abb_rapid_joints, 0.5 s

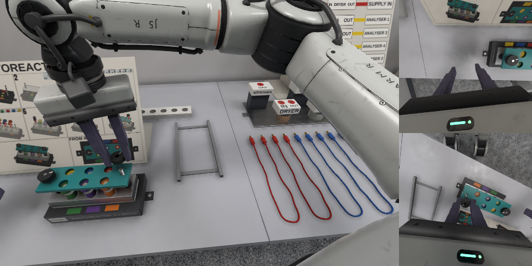R joints 104 8 -89 81 -76 95 -101, 451 15 146, -1 0 -100, 8 100 0, 29. L joints 99 51 -90 92 -84 96 -149, 496 290 109, 1 0 -100, -17 -98 0, 60. Torso joints 253. Base. Head -25 43. Camera 145 -35 448, 67 -31 -68, -42 -91 0
T_ROB_R: MoveAbsJ [104.1,8.2,-89.0,81.3,-76.3,95.1,-101.4], vmax, fine, tool0;
T_ROB_R: g_MoveTo 28.7;
T_ROB_L: MoveAbsJ [99.0,51.3,-90.1,92.0,-84.2,96.4,-148.9], vmax, fine, tool0;
T_ROB_L: g_MoveTo 60.0;
Set_torso [253.4];
Set_base [0.0,0.0,0.0];
Set_head [-24.9,42.6];

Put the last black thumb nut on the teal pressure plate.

T_ROB_R: MoveAbsJ [104.0,9.0,-88.8,85.4,-76.2,94.5,-98.0], vmax, fine, tool0;
T_ROB_R: g_MoveTo 0.2;
